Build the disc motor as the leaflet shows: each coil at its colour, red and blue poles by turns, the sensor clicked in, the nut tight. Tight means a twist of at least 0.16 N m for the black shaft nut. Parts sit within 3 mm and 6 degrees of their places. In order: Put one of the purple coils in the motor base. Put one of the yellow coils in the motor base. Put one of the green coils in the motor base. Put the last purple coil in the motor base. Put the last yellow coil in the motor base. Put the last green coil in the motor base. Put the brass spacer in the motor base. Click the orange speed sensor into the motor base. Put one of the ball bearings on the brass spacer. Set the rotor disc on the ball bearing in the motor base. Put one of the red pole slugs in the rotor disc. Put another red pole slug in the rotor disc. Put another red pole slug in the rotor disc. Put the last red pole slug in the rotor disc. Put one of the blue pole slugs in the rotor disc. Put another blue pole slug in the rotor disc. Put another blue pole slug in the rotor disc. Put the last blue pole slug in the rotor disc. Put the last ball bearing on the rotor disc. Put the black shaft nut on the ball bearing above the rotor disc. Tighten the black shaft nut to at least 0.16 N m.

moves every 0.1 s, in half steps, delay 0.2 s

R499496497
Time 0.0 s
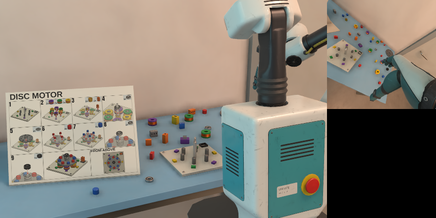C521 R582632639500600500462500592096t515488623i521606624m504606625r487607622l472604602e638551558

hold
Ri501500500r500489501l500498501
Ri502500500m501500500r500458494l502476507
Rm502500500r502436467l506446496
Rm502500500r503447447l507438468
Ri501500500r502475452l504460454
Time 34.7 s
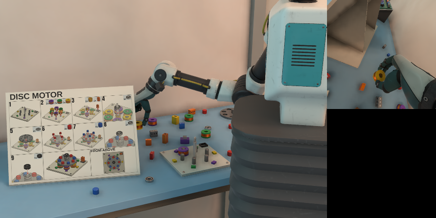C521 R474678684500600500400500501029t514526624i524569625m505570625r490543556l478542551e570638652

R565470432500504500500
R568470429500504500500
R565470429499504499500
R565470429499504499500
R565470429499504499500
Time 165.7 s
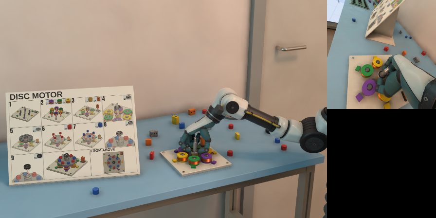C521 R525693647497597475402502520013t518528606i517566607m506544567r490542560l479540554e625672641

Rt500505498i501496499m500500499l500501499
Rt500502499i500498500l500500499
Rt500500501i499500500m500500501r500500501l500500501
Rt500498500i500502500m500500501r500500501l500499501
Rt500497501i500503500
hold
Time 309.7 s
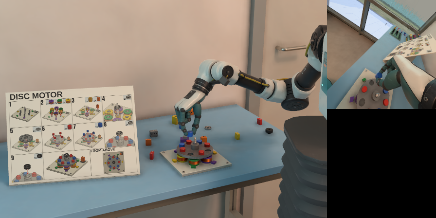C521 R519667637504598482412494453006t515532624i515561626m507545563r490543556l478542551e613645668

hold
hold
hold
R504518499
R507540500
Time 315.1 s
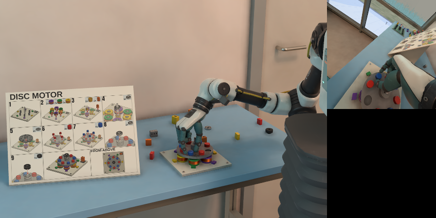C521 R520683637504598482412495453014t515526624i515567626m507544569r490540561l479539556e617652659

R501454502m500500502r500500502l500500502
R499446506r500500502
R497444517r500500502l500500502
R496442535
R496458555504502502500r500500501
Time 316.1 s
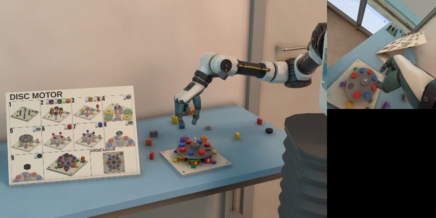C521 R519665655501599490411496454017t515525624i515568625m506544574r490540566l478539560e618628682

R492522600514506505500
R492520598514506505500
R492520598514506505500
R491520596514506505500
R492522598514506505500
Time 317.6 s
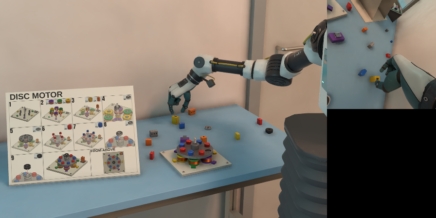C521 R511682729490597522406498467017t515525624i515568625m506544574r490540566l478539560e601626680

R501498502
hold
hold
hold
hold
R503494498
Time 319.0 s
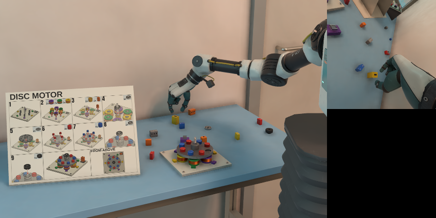C521 R511683733489596524406498467017t515525624i515568625m506544574r490540566l478539560e598626679

B519501507
B526502510
B533502513
B538503515
B542503516
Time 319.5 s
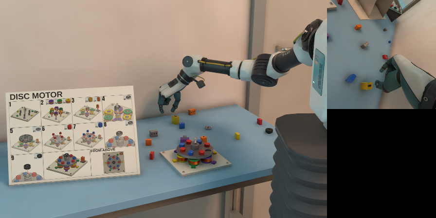C521 R499683730488596524406498465017t515525624i515568625m506544574r490540566l478539560e588626678

B546503518
B548504519
B548504519
B548504519
B546503518
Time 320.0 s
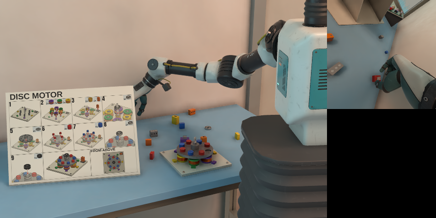C521 R464683720487596523409498459017t515525624i515568625m506544574r490540566l478539560e558626675

B543503516
B538503515
B532503513
B526502510
B519501507
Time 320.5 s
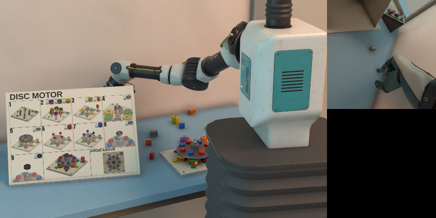C521 R431683708486596522412498453017t515525624i515568625m506544574r490540566l478539560e528626668

B512500504
hold
hold
hold
hold
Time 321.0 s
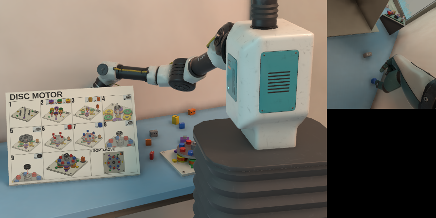C521 R421683704486596522413498451017t515525624i515568625m506544574r490540566l478539560e517626666

hold
hold
hold
hold
hold
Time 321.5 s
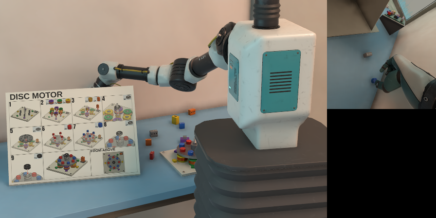C521 R421683704485596522413498452017t515525624i515568625m506544574r490540566l478539560e516626666

hold
hold
R497506508505500502500
R492518520511500504500
R490526521511500504500
R491530518510500502500
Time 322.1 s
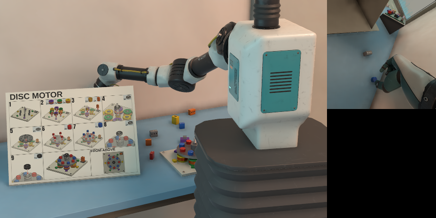C521 R421685706485596525413498452017t515525624i515568625m506544574r490540566l478539560e515626665

R495532509
R502530499
R504516496
hold
hold
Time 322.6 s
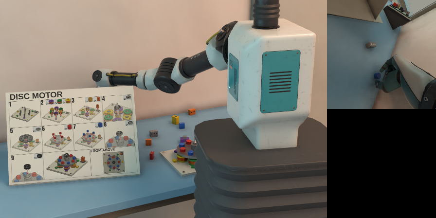C521 R419694710484594529413500451017t515525624i515568625m506544574r490540566l478539560e504624658

Rt500506500i500496500
Rt500511500i501490500
hold
Rt500504499i500497499m500500499l501500499
Rt500507497i500494497m500500497r500500498l501500497
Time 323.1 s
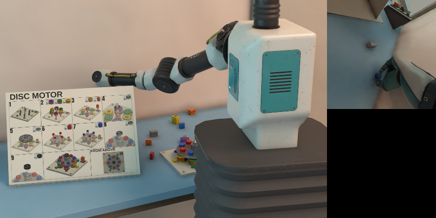C521 R419694710484594530413500451008t515531624i516563625m506544574r490540566l478539560e503623658

Rt501511496i501490496r500500497
Rm500500497
Ri502490497m500500497r500500497l501500497
Rm500500497r500500497
Rm500500497
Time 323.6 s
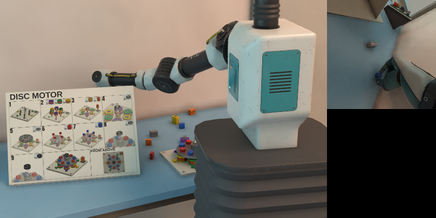C521 R419694710484594530413500451006t515532624i516562624m506544571r490540563l479539557e503624658

Rm500500497r500500497l500500498
hold
Rm500500497r500501497l500500498
R505484497
R505468497m500500497l500501498
R507452496r499501498
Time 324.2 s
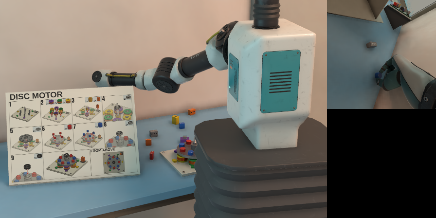C521 R419694710484594529413500451006t515532624i516562625m506544566r491540558l479539553e503624658

R506442495
R504436496m500501499r499501499l500501499
R504434494
R504434496
R504434498r500502499l500501500
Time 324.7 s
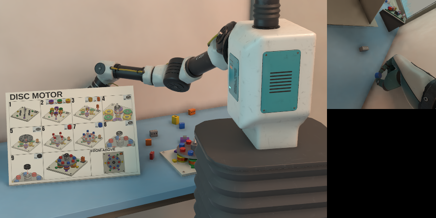C521 R419681710484594530413500451006t515532624i516562625m506544563r490542556l478541551e511625663

R504434498
R503434496
R503434496
R503436496
R504434498
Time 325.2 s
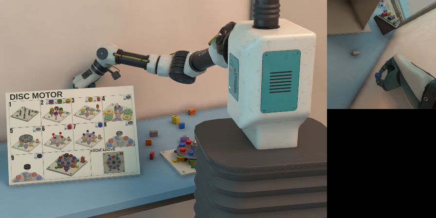C521 R419664710484594530413500451006t515532624i516562625m506545563r490543556l478542551e516620669

R504434498
R503436496
R503434496
R503436496
R504434498
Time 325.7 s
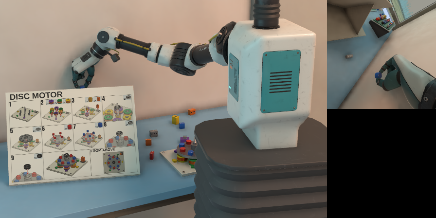C521 R419648709484594530413500451006t515532624i516562625m506545563r490543556l478542551e517614673

R504434496
R505434491
R502432477
R499428458
R498438434500502500500
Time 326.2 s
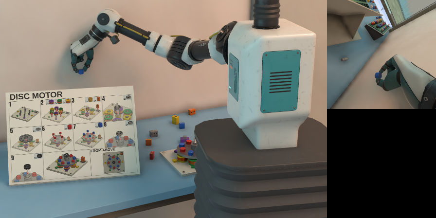C521 R419631709484594530413500451006t515532624i516562625m506545563r490543556l478542551e515608674

R498456410501504502500
R497478394t502511497
R495490391500502500500
R494496389498504501500
R492498390
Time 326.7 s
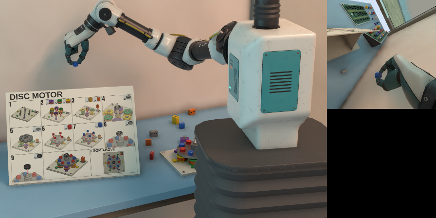C521 R418620687483594531412500453006t515533624i516562625m506545563r490543556l478542551e516609674

R493498387500502500500
R492496390500502500500
R492496390500504500500
R495496391
R495496391500502500500
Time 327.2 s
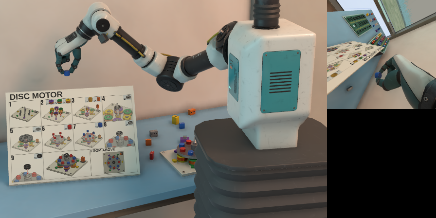C521 R415620658484594531410499456006t516533624i516562625m506545563r490543556l478542551e506623661

R495496391500502500500
R494498389500504500500
R494498389
R495506391503504501500
R496520397
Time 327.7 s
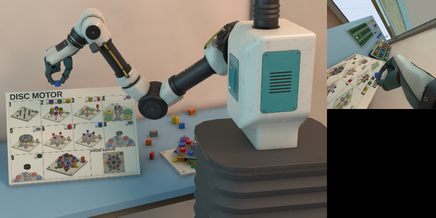C521 R413620629484594531409498459006t516533624i516562625m506545563r490543556l478542551e491635627

R497546412500502500500
R498574436500502500500
R500590464
R502596486
R503590496
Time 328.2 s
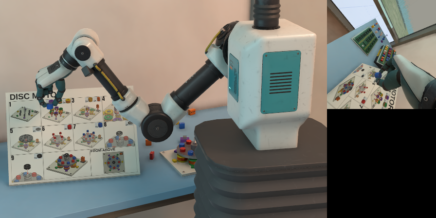C521 R412633606485594532408498461006t516533624i516562625m506545563r490543556l478542551e492642597

R501574497
R501558497
R503542496
R504524498
hold
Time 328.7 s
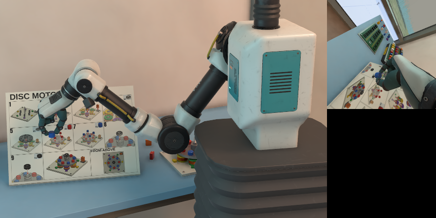C521 R412654605485594532408498461006t516533624i516562625m506545563r490543556l478542551e504652596

R502498499
hold
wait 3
B495500499
B488499498
B479499496
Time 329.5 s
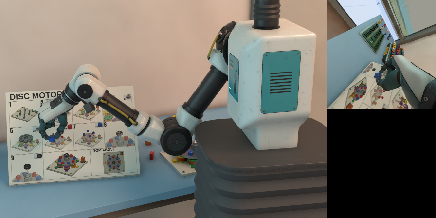C521 R412656605485594532408498461006t516533624i516562625m506545563r490543556l478542551e506653597

B470498494
B461498492
B454498491
B447497490
B443497489
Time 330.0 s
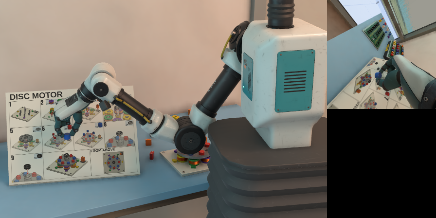C521 R425656611485594532407498462006t516533624i516562625m506545563r490543556l478542551e520653600

B438497488
B433497487
B432497487
B431497487
B431496487
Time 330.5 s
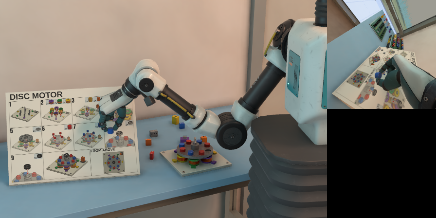C521 R459656622487594533406498466006t516533624i516562625m506545563r490543556l478542551e553653608

B431496487
B434497487
B436497487
B442497488
B447497490
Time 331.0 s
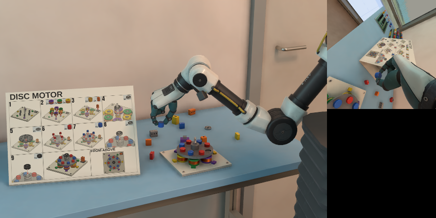C521 R499656634488594533404498471006t516533624i516562625m506545563r490543556l478542551e592653615

B453498491
B460498493
B469498494
B478499496
B486500497
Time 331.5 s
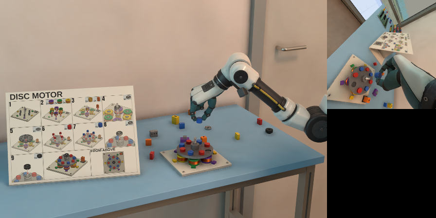C521 R530656641489594534403498475006t516533624i516562625m506545563r490543556l478542551e621653619

hold
hold
hold
hold
hold
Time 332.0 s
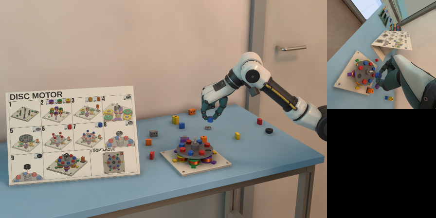C521 R537656643490594534403498476006t516533624i516562625m506545563r490543556l478542551e628653619

hold
hold
hold
hold
hold
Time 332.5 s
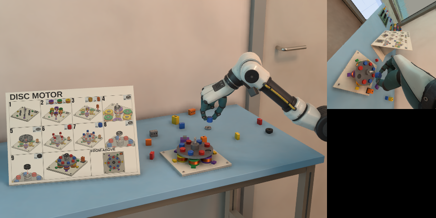C521 R537656643490594534403498476006t516533624i516562625m506545563r490543556l478542551e628653619

hold
hold
R502522499
R500548500500502500500
R501570502
R500572500
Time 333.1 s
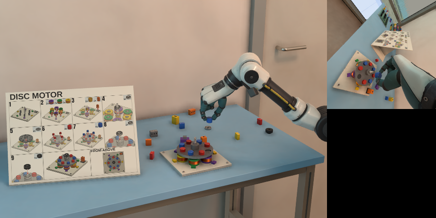C521 R536658643490594534403498476006t516533624i516562625m506545563r490543556l478542551e629653620

R503572498
R503558498
R502546496
R500532497
R502514499
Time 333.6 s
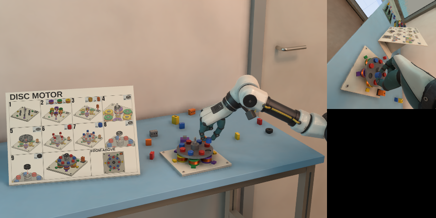C521 R536677643490594534403498477006t516533624i516562625m506545563r490543556l478542551e636658620

R502502499
hold
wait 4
R502498499
hold
hold
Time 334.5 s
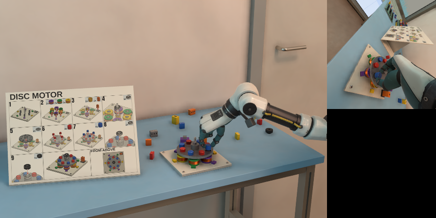C521 R536682643490594534403498477006t516533624i516562625m506545563r490543556l478542551e638658620

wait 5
R502498499
R502500499
R502500499
R502500499
R502502499
R502502499
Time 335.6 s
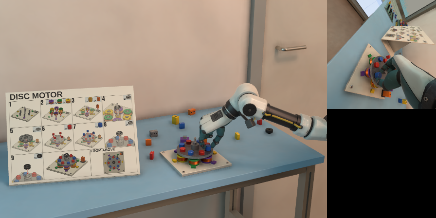C521 R536683644490594534403498477006t516533624i516562625m506545563r490543556l478542551e638658620

R502502499
hold
hold
hold
Rt500505499i500495499
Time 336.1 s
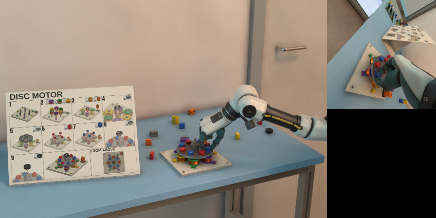C521 R536684644490594534403498477006t516533624i516562625m506545563r490543556l478542551e638659620

Rt499500500i500499500
Rt500498500i500502500
hold
hold
hold
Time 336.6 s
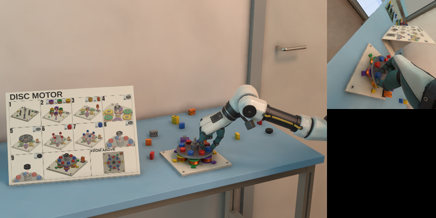C521 R536684644490594534403498477009t515531624i516564625m506545563r490543556l478542551e638659620

Rt500499500m500500501
Ri500499500
Rt500498500m500499502r500499501l500499501
Ri500501500m500500502r500499502
Rt500498500m500500502r500497503l501497503
Ri499501500m500500502r500497503
Ri499501500m500497505r500499506l501499505
Ri499501501m500498505r500500505
